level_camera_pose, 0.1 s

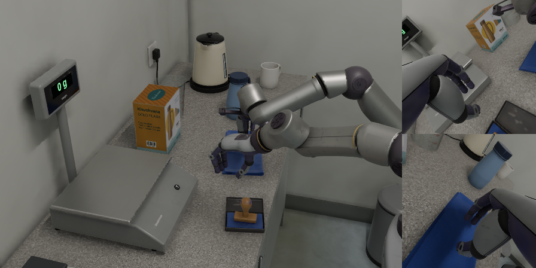R 135 870 1404, 0 100 0, 6 0 100, 46, tips 16 20 137, 25 83 138, 5 84 138, -15 84 134. L 77 773 1092, -17 98 11, 81 21 -55, 34, tips 16 -26 137, 25 -76 138, 5 -76 138, -14 -77 134. Camera 927, 0 52 86, 100 1 0
R534717601500600500506500600046t500500500i500500500m500500500r500500500 L519693523483598511581521445034t500500500i500500500m500500500r500500500

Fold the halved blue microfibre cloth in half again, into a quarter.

R534719601500600500507500600047i500499500m500499500
